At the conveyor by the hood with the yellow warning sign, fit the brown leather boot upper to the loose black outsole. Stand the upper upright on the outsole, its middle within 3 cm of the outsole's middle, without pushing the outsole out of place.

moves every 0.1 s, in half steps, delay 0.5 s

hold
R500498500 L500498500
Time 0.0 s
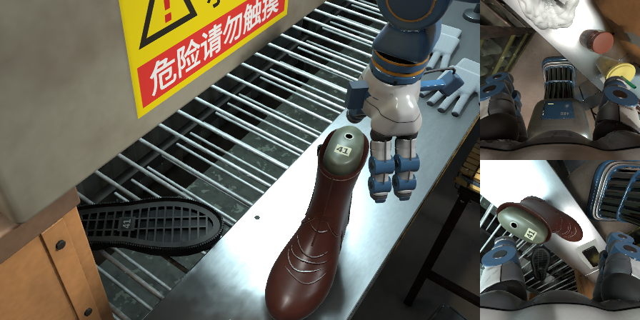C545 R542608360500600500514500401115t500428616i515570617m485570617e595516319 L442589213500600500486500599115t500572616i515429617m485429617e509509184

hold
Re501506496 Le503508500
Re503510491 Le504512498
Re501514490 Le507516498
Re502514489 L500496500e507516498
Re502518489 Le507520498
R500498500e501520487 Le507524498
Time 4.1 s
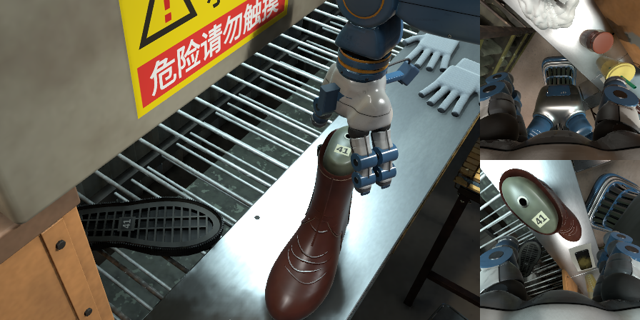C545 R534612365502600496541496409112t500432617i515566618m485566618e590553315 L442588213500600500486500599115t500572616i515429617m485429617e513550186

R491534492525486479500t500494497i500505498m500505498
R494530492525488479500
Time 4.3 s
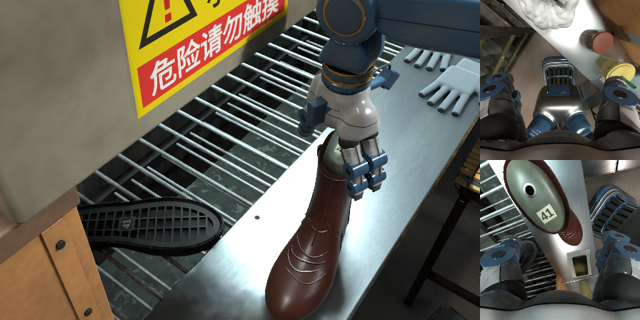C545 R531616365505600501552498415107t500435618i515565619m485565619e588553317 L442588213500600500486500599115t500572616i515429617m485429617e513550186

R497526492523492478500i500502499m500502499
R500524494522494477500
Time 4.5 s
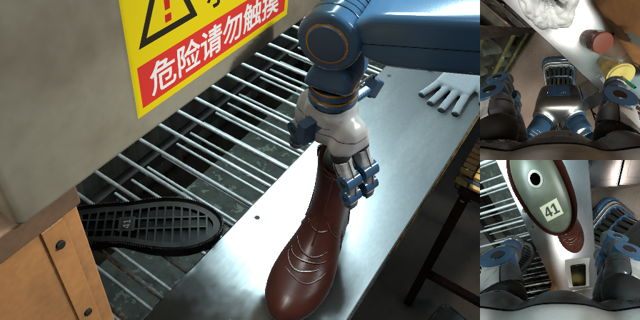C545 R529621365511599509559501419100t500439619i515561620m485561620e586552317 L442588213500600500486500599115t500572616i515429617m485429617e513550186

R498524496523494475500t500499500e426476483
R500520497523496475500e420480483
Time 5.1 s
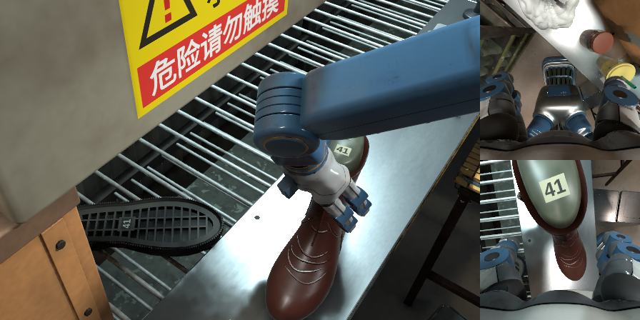C545 R527631362532587537570504428110t500433616i515565618m485565618e570544312 L442588213500600500486500599115t500572616i515429617m485429617e513550186

R501510501520500475500
R500508503518500478500
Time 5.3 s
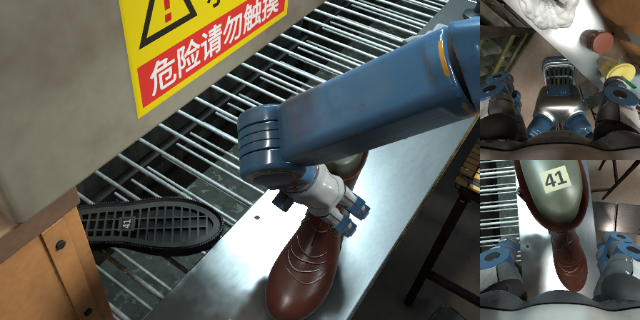C545 R527633362540580545571504430110t500433616i515565618m485565618e561541310 L442588212500600500486500599115t500572616i515429617m485429617e513550186

R501504501513500483500
R501502501507500490500
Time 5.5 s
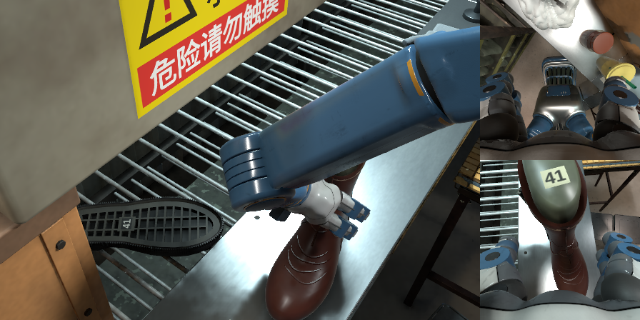C545 R528635362547572552572503430110t500433616i515565618m485565618e557543313 L442588212500600500486500599115t500572616i515429617m485429617e513550186

hold
hold
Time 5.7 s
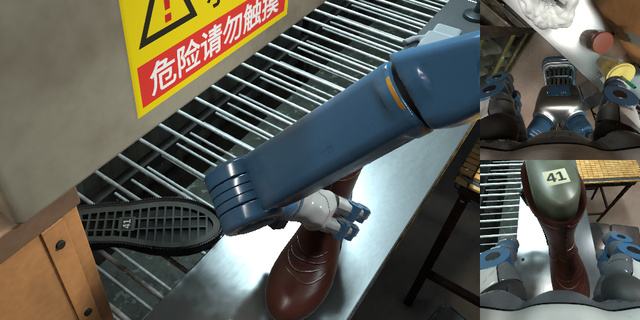C545 R528636362553562557572502431110t500433616i515565618m485565618e555548319 L442588213500600500486500599115t500572616i515429617m485429617e513550186

hold
R510506515501500499500t500505500i500495500m500495500
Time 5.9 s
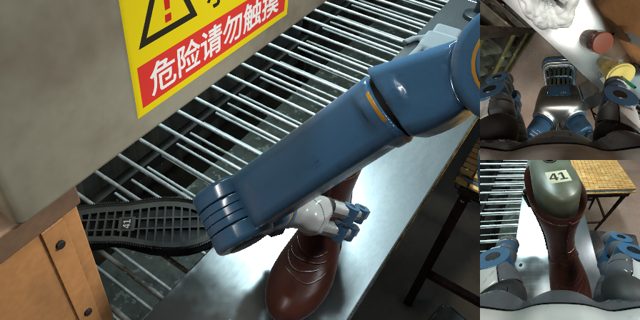C545 R528637363558554561572501431110t500433616i515565618m485565618e553553325 L442588213500600500486500599115t500572616i515429617m485429617e513550186

R520514532
R524518536
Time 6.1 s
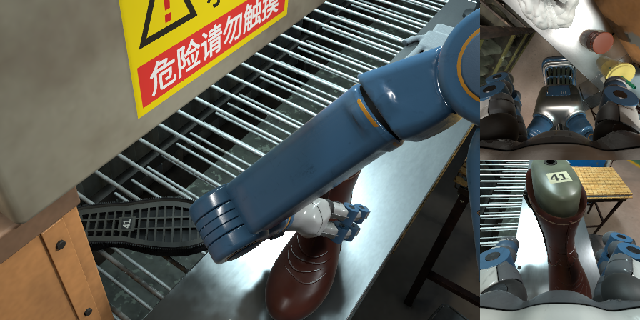C545 R528637363559551562572500431110t500433616i515565618m485565618e552556327 L442588213500600500486500599115t500572616i515429617m485429617e513550186

R521514530501500499500t500504500i500496500m500496500
R511506518t500504500i500496500m500496500
R503502506t500504500i500496500m500496500
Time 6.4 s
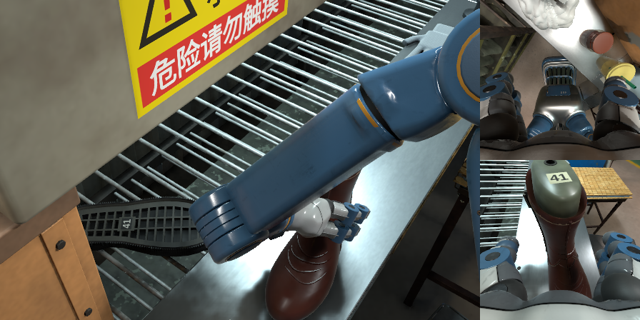C545 R528637363559551562572500431110t500433616i515565618m485565618e552556327 L442588213500600500486500599115t500572616i515429617m485429617e513550186

Rt500504500i500496500m500496500
Rt500504500i500496500m500496500
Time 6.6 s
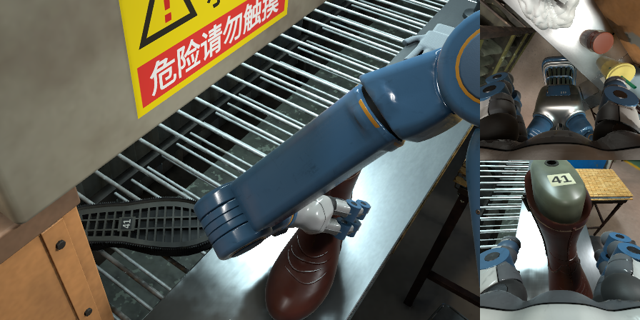C545 R530638366560550562572500431103t500436616i515562618m485562618e553557328 L442588212500600500486500599115t500572616i515429617m485429617e513550186

Rt500504500i500496500m500496500
Rt500504500i500496500m500496500
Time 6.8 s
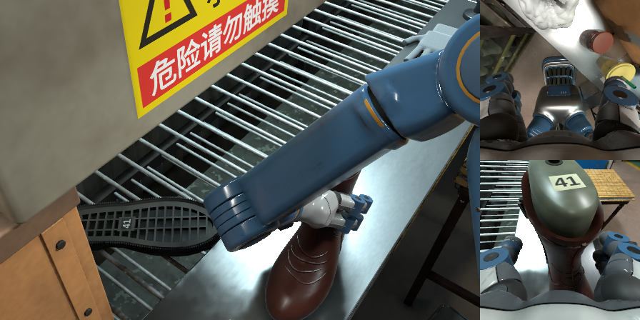C545 R532640370560550562572500431100t500438616i515560618m485560618e554558329 L442588213500600500486500599115t500572616i515429617m485429617e513550186

Rt500504500i500496500m500496500
Rt500504500i500496500m500496500
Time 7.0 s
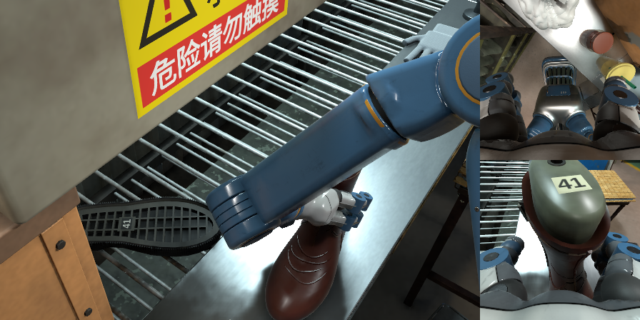C545 R533640371560550563572500431095t500440616i515558618m485558618e555559330 L442588213500600500486500599115t500572616i515429617m485429617e513550186

Rt500504500i500496500m500496500
Rt500504500i500495500m500495500
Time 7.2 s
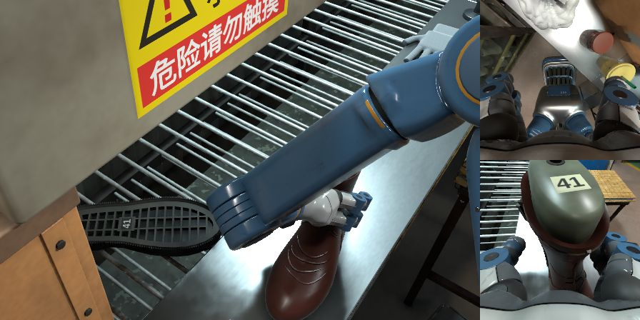C545 R533640371560550563572500431091t500443616i515556618m485556618e555559330 L442588213500600500486500599115t500572616i515429617m485429617e513550186

Rt500504500
Rt500504500i500495500m500495500
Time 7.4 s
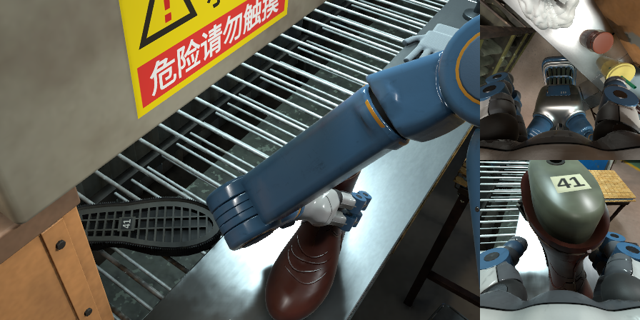C545 R533640371560550563572500431086t500445616i515553618m485553618e555559330 L442588213500600500486500599115t500572616i515429617m485429617e513550186

Rt500504500i500495500m500495500
Rt500505500i500495500m500495500
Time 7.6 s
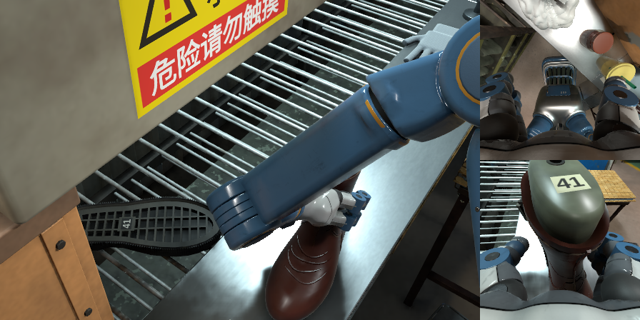C545 R533640371560550563572500431082t500447616i515551618m485551618e555559330 L442588213500600500486500599115t500572616i515429617m485429617e513550186

Rt500505500i500495500m500500499
Rt500505500i500495500m500501500
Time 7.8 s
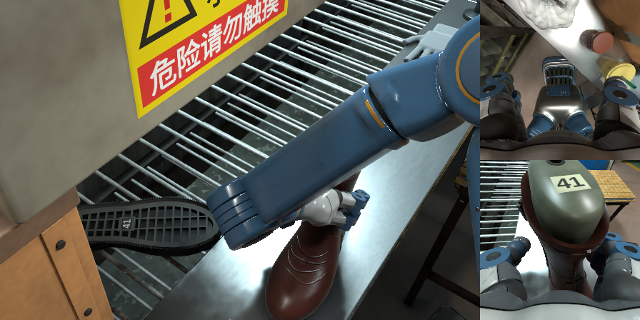C545 R533640371560550563572500431078t500449616i515549618m485549618e555559330 L442588213500600500486500599115t500572616i515429617m485429617e513550186

Rt500505500i500500499m500501500
Rt500505500i500501500
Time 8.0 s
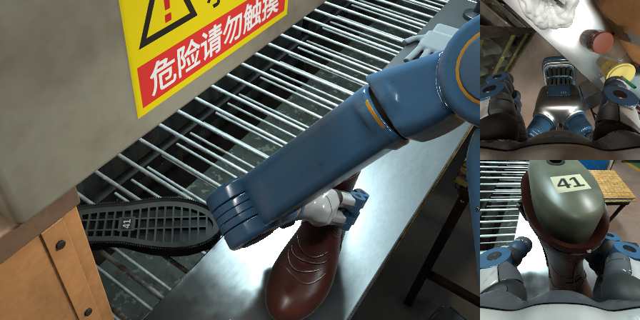C545 R533640371560550563572500431073t500451616i515547618m485547618e555559330 L442588213500600500486500599115t500572616i515429617m485429617e513550186

Rt500505500
Rt500505500
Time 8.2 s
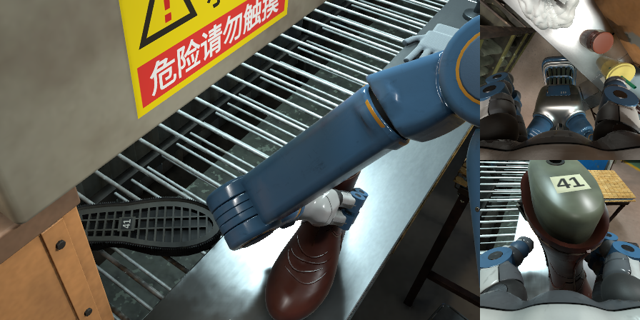C545 R533640371560550563572500431068t500454616i515544618m485545618e555559330 L442588213500600500486500599115t500572616i515429617m485429617e513550186

Rt500506500
Rt500506500
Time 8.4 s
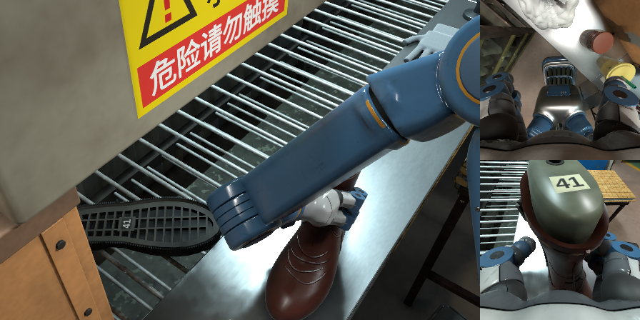C545 R533640370560550563572500431065t500456616i515543618m485545617e555559330 L442588213500600500486500599115t500572616i515429617m485429617e513550186

Rt500506500
Rt500503499i500497500m500497500
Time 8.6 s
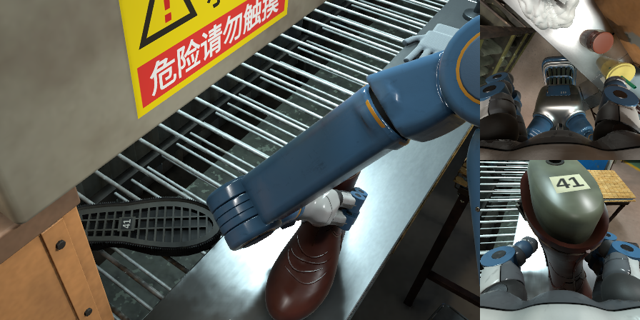C545 R533640371560550563572500431063t500459616i515543617m485546617e555559330 L442588213500600500486500599115t500572616i515429617m485429617e513550186

Rt500509497i500491499m500491499
Rt500515494i500486498m500486498
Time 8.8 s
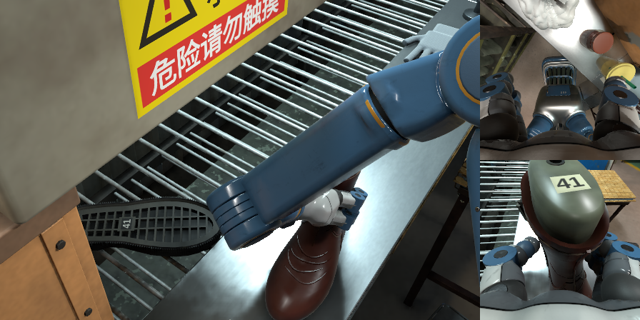C545 R533640371560550563572500431061t500462616i515544618m485546617e555559330 L442588213500600500486500599115t500572616i515429617m485429617e513550186

Rt500516493i500485497m500485498
Rt500517493i500484497m500484498
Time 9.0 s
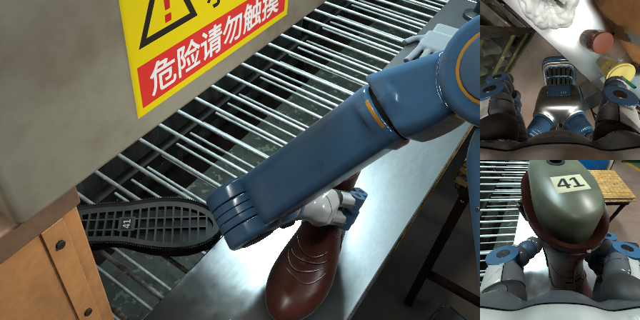C545 R533640371560550563572500431058t500465616i515544618m485546617e555559330 L442588213500600500486500599115t500572616i515429617m485429617e513550186

Rt500517493
Rm500485497
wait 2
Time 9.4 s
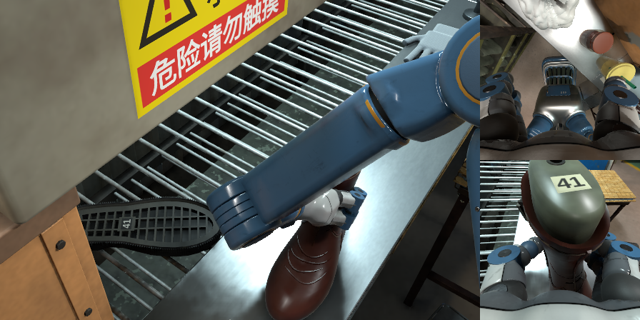C545 R533640371560550563572500431053t500467616i515542617m485544617e555559330 L442588213500600500486500599115t500572616i515429617m485429617e513550186

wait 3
R500484500499500501500
R500470500
R499456499499500501500
R497450497496500502500
R499464499
hold
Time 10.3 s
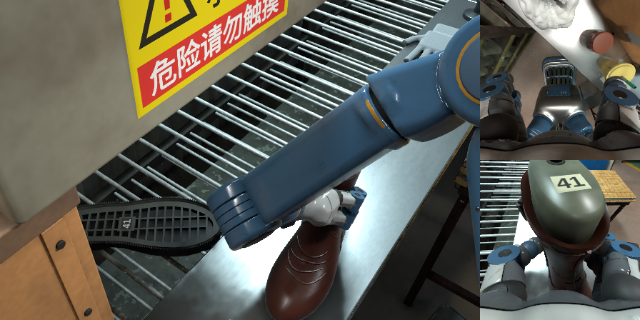C545 R533640371560550563572500431053t500467616i515542617m485544617e555559330 L442588213500600500486500599115t500572616i515429617m485429617e513550186

Ri503485497m503486498
hold
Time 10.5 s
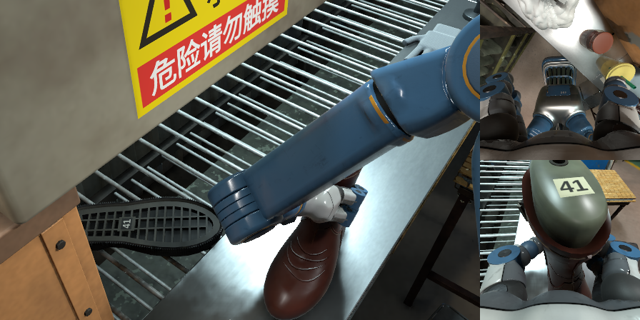C545 R533638371560551562572500431053t500467616i513542617m483543617e555556327 L442588213500600500486500599115t500572616i515429617m485429617e513550186

R500494497
hold
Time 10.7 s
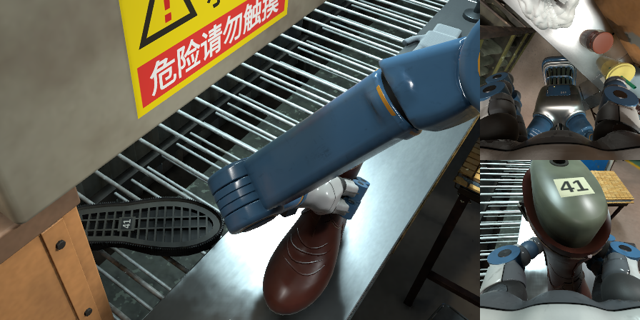C545 R533633371559552562572499431053t500467616i513542617m483543617e555552323 L442588213500600500486500599115t500572616i515429617m485429617e513550186

R494496500497494500500
R487496502497484500500
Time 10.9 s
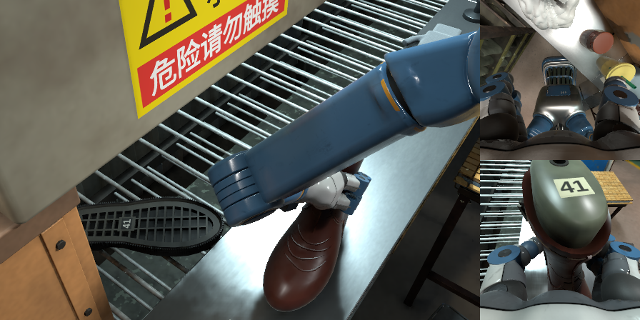C545 R533632371559552561572499431053t500467616i513542617m483543617e555551322 L442588213500600500486500599115t500572616i515429617m485429617e513550186

R480494504500476500500
R472494504500468500500e495480476
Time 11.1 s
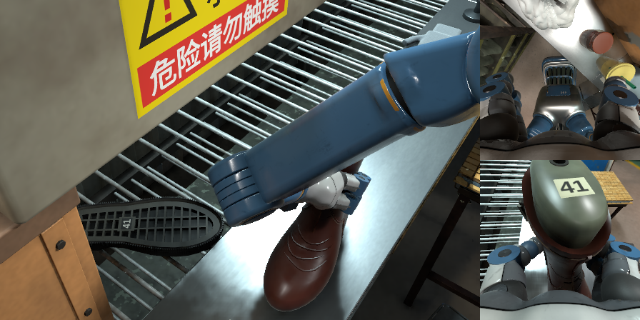C545 R533632371559552562572499431053t500467616i513542617m483543618e555551322 L442588213500600500486500599115t500572616i515429617m485429617e513550186

R469494504499464501500e493476469
R468494503497464500500e496478472
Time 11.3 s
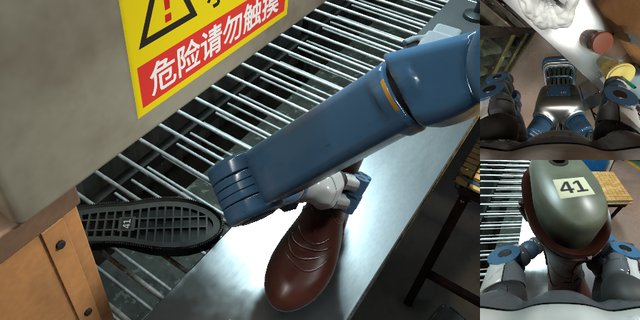C545 R533632371559552562572499431053t500467616i513542617m484543618e555551322 L442588213500600500486500599115t500572616i515429617m485429617e513550186

R465496503499462499500e496480475 L501500499
R463496504500462500500e493482475
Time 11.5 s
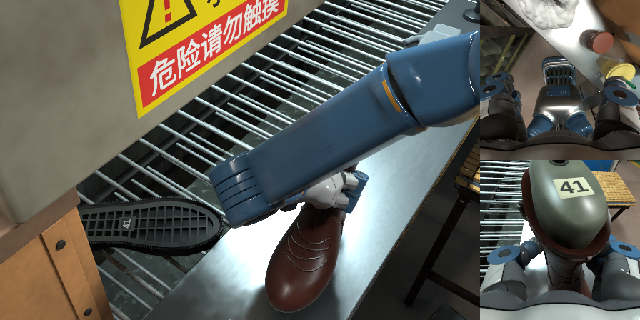C545 R531632371556553564576498435053t500467616i514542617m484543618e555550321 L442588213500600500486500599115t500572616i515429617m485429617e513550186

R462496503497464500500i504485497m503486497e495484473
R457494499497464500500e492484473
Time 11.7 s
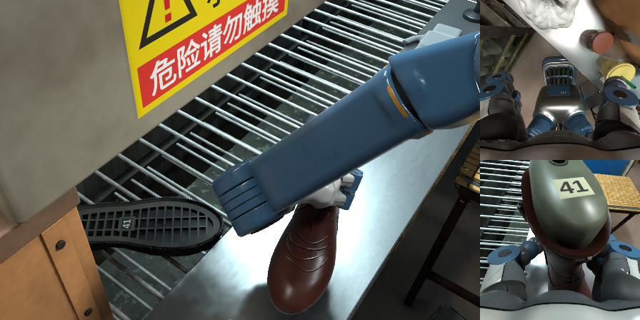C545 R528632372548552571583499445053t500467616i514542617m484543618e555548319 L442588213500600500486500599115t500572616i515429617m485429617e513550186

R456494497500464500500e491486478
R450494498500464500500e492490482
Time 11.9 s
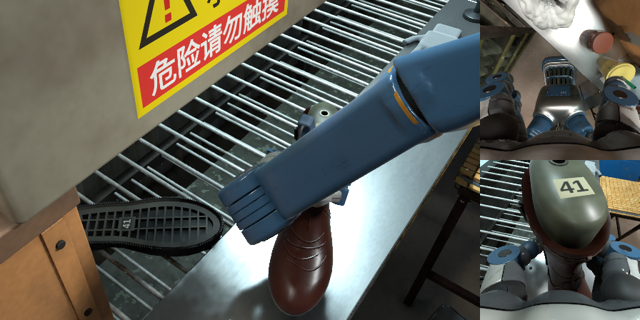C545 R525631372537553576590498457053t500467616i514542617m484543618e555546316 L442588213500600500486500599115t500572616i515429617m485429617e513550186

R449496496497464500500e495494485
R445496495499462499500e497496492
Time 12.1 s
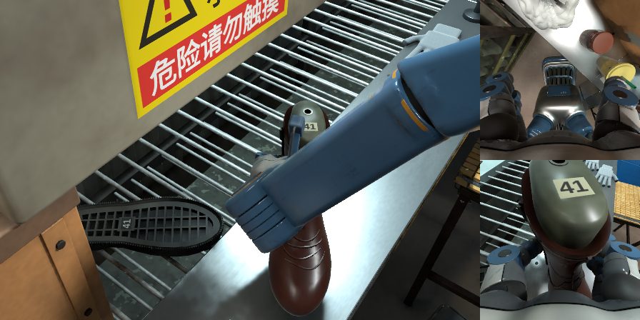C545 R521632373526553581596498471053t500467616i514542617m484543618e555544314 L442589213500600500486500599115t500572616i515429617m485429617e513550186

R439494492500462500500e499502501
R432494491500464500500e503506508
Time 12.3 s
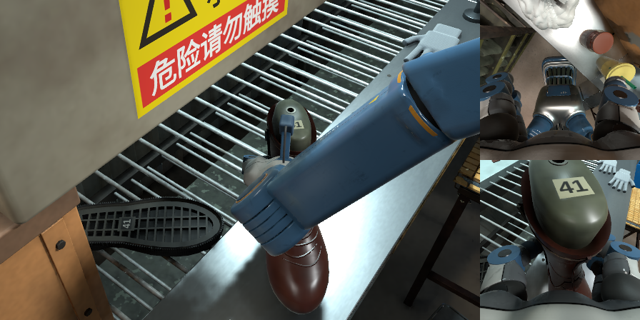C545 R516632373515553583599498484053t500467616i514542617m484543618e555542312 L442589213500600500486500599115t500572616i515429617m485429617e513550186

R427494490499464499500e502512513
R423494489499464499500e504516520
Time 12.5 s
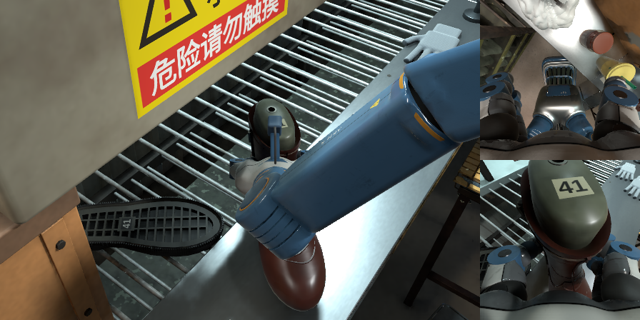C545 R511631373503553585600498498053t500467616i514542617m484543618e554542311 L442589213500600500486500599115t500572616i515429617m485429617e513550186

R423494489500464500500e504520525
R423496489500462500500e503524530
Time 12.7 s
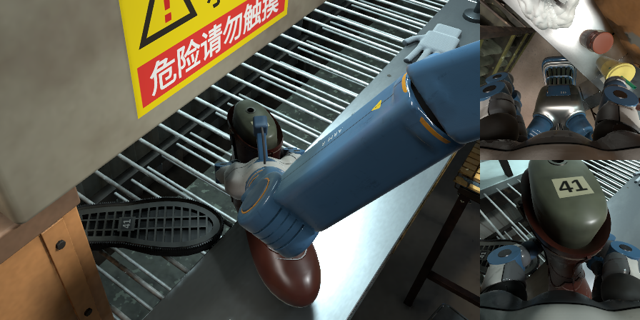C545 R505631373491554584599497512053t500467616i514542617m484543618e554541310 L442589213500600500486500599115t500572616i515429617m485429617e513550186

R423494492500462500500e501526531
R428494493500464500500e500526530
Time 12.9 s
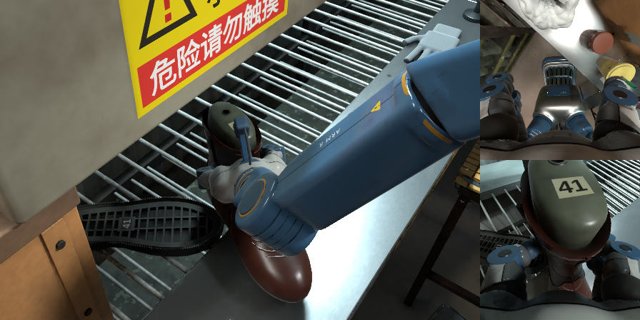C545 R497631372479553582596498526053t500467616i514542617m484543618e555542312 L442589213500600500486500599115t500572616i515429617m485429617e513550186

R433494495500464500500e500526527
R438494497500462500500e500526524
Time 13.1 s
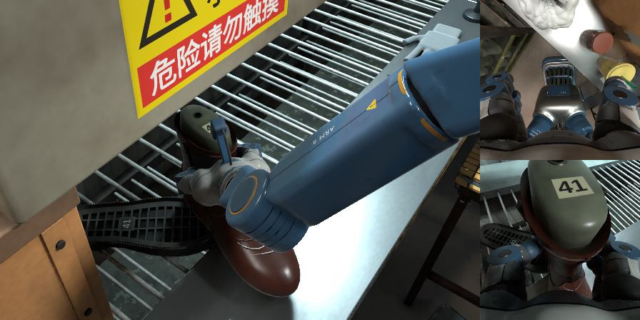C545 R488631371468554578592497539053t500467616i514542617m484543618e556544314 L442589213500600500486500599115t500572616i515429617m485429617e513550186

R443494499500462500500e501526523
R449494502500464500500e500528524
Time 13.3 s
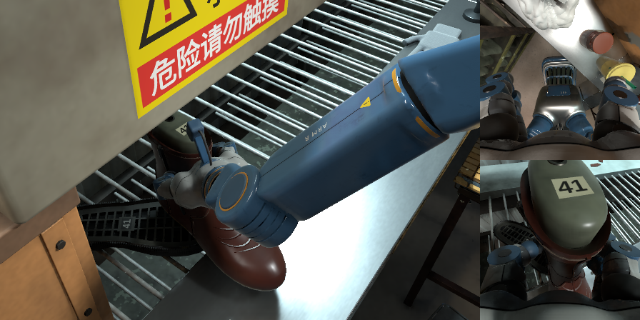C545 R480631370457554573585497552053t500467616i514542617m484543618e557547318 L442589213500600500486500599115t500572616i515429617m485429617e513550186

R452492505500464500500e498528523
R455492505500464500500e495528523
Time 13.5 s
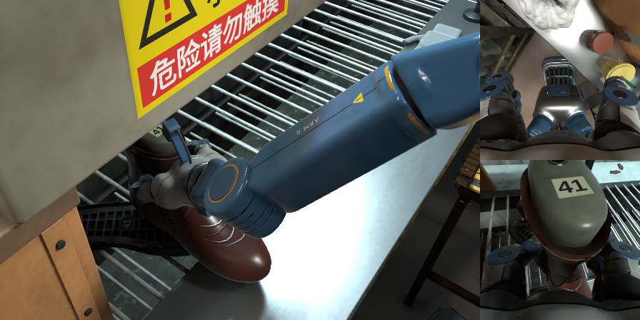C545 R471631369448554566577497563053t500467616i514542617m484543618e557550322 L442589213500600500486500599115t500572616i515429617m485429617e513550186

R463494507500466500500e492524520
R472492504499472501500e492520514
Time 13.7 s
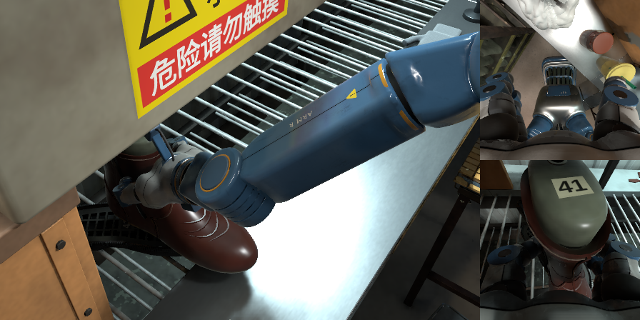C545 R464631369439554558567497574053t500467616i514542617m484543618e557553325 L442589213500600500486500599115t500572616i515429617m485429617e513550186

R485494502500482500500e495514509
R494492500e496504502
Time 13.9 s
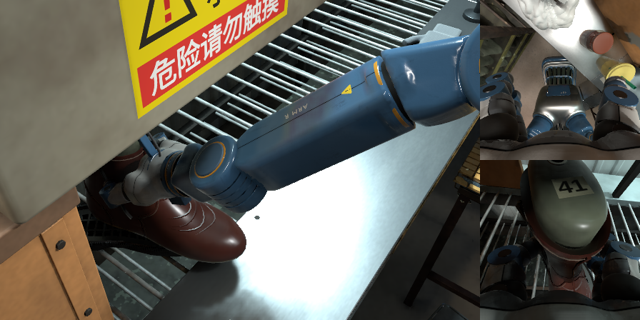C545 R458631369431554549556497583053t500467616i514542617m484543618e557557328 L442589213500600500486500599115t500572616i515429617m485429617e513550186

Re496498499
hold
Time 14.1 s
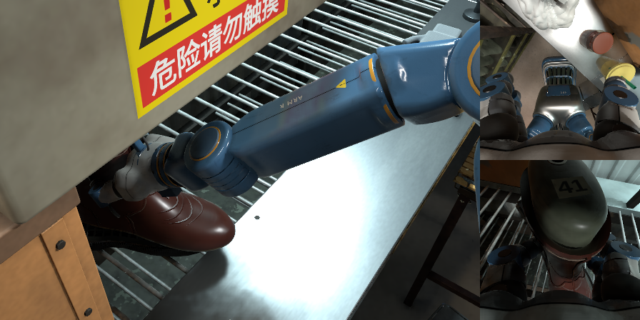C545 R453631370425554539544497590053t500467616i514542617m484543618e557560331 L442589213500600500486500599115t500572616i515429617m485429617e513550186

hold
hold
